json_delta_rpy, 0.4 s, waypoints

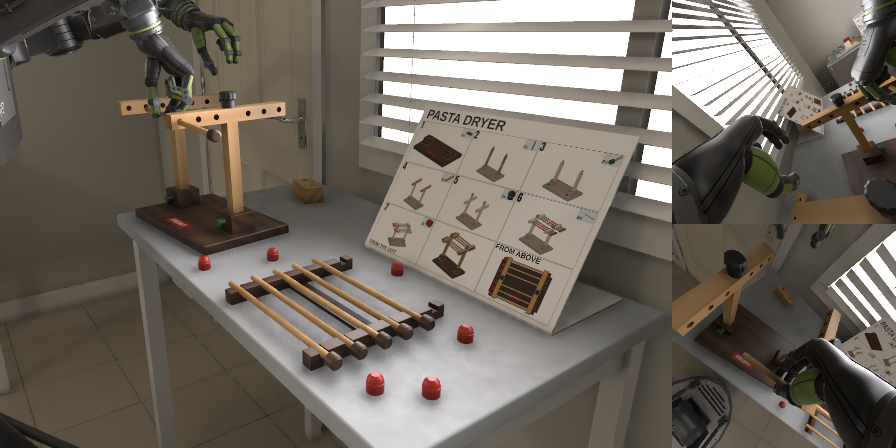R 348 36 262, -25 -9 -96, 91 32 -26, 6, tips 15 38 125, 22 60 126, 3 59 125, -10 40 66, -22 39 60. L 501 222 337, 24 -35 -91, -52 75 -42, 46, tips 15 -16 124, 23 -77 125, 6 -77 125, -10 -40 66, -21 -39 59. Base. Camera 257 -1054 401, 35 88 -33, 93 -37 0

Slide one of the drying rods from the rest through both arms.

{"right": {"position": {"x": -6.8, "y": 18.1, "z": -1.1}, "rotation": {"roll": -0.5, "pitch": -0.4, "yaw": 0.0}, "grip": 0.00, "thumb": {"thumb_x": -1.0, "thumb_y": 5.0, "thumb_z": -1.0}, "index": {"index_x": -0.6, "index_y": -3.2, "index_z": -0.8}, "middle": {"middle_x": 0.5, "middle_y": -4.7, "middle_z": -1.9}, "ring": {"ring_x": 0.0, "ring_y": 0.0, "ring_z": -0.1}, "little": {"little_x": 0.5, "little_y": 0.2, "little_z": 0.0}}, "left": {"position": {"x": -0.1, "y": 0.1, "z": 0.1}, "rotation": {"roll": 0.1, "pitch": 0.0, "yaw": 0.0}, "thumb": {"thumb_x": 0.0, "thumb_y": -0.6, "thumb_z": 0.0}, "index": {"index_x": 0.0, "index_y": -0.1, "index_z": 0.0}, "middle": {"middle_x": 0.0, "middle_y": 0.6, "middle_z": 0.0}, "ring": {"ring_x": 0.0, "ring_y": 0.1, "ring_z": 0.0}, "little": {"little_x": 0.5, "little_y": -0.1, "little_z": -0.8}}, "base": {"forward": 0.1, "left": -0.1, "turn_left": 0.0}}
